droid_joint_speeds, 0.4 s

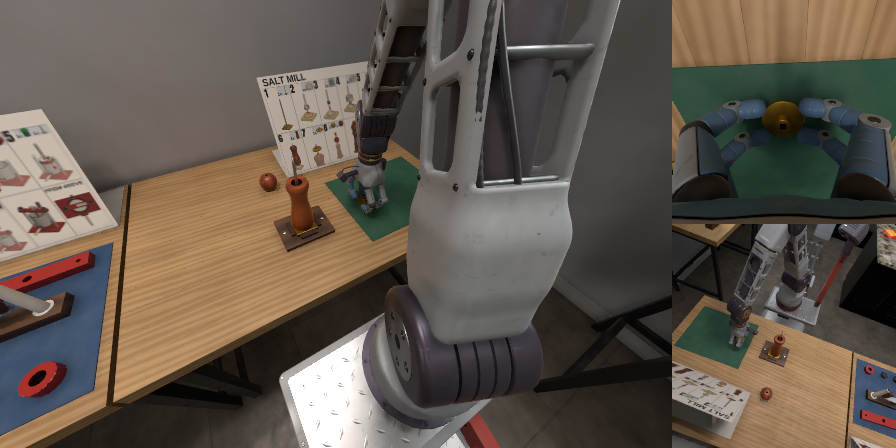R joints 22 23 127 0 30 -22, 692 -157 12, -1 0 -100, 100 0 -1, 32, tips 18 -25 129, 18 23 130, -18 22 130, -18 -24 130. Torso joints 355. Camera 299 153 483, 57 -31 -76, -48 -88 0

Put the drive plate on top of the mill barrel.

[0.00, -0.03, -0.01, 0.00, 0.04, 0.00, 0.87, 0.000, 0.000, 0.000, 0.000, -0.004, 0.000, 0.000, -0.003, 0.000, 0.000, 0.004, -0.002, 0.000]
